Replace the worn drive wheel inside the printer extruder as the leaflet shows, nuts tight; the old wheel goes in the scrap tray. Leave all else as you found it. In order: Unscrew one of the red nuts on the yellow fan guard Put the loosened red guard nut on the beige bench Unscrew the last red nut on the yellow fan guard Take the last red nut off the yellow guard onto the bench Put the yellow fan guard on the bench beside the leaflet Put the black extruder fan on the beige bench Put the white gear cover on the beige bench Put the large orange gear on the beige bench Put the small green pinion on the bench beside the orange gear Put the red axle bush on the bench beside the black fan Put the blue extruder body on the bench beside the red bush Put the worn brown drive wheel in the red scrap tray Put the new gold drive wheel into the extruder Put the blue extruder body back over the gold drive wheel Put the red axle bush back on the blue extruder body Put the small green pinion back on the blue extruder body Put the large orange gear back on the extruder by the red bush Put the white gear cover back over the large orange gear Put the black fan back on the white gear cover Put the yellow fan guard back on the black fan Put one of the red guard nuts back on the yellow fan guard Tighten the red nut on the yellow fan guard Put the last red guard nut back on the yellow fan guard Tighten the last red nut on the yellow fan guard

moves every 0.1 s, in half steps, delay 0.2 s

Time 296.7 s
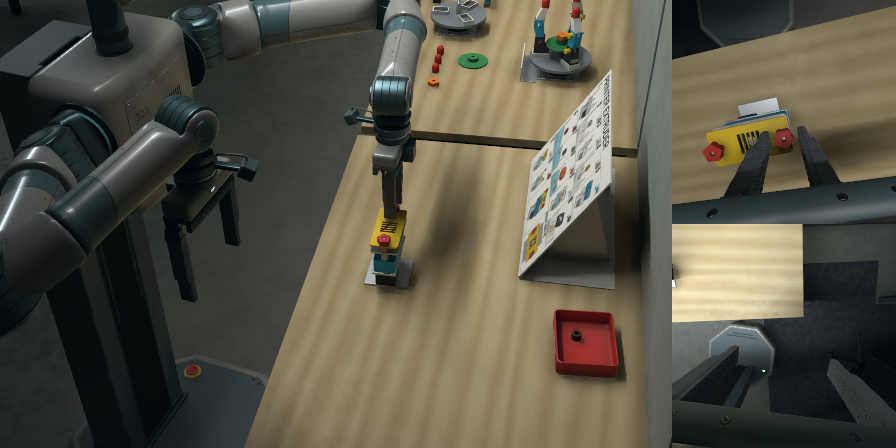C539 R438739529500600500461500408128e380696471 L513795634500600500518500598039e519722717

L502502498500360500500
L500504498500360500500e497502516
L500502498500360500500
L501502496500360500500
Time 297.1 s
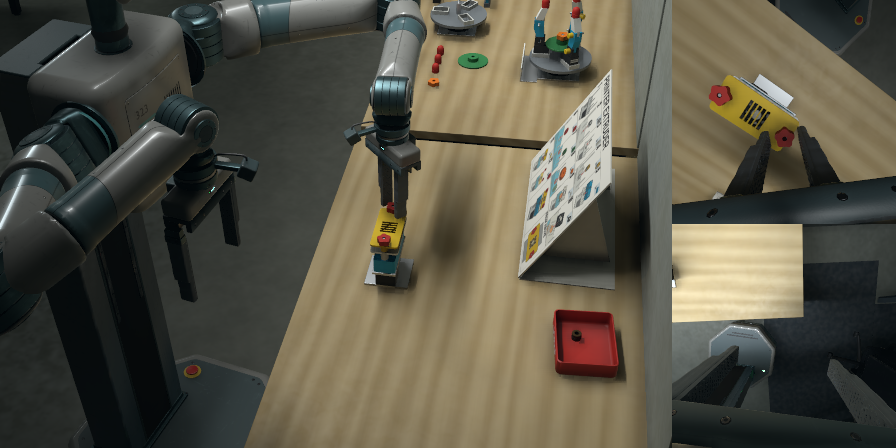C539 R438739529500600500461500408128e380696471 L513795634500600500440500580039e519723717

L501500496500360500500
L501502496500360502500
L500502498500360502500e495502515
L500502498500358502500
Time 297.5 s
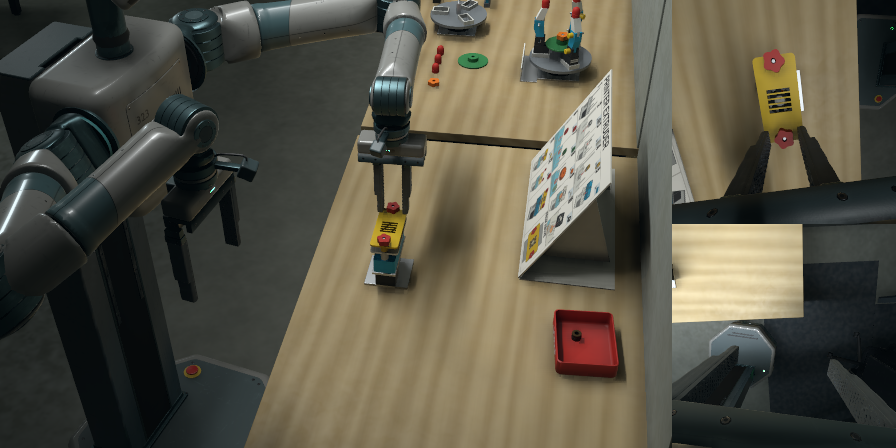C539 R439739529500600500461500408128e380697471 L513795634501600500400501510039e519723717

L500502498500358500500
L500504498500360500500
L501502496500360500500e496504511
L503502497500360500500
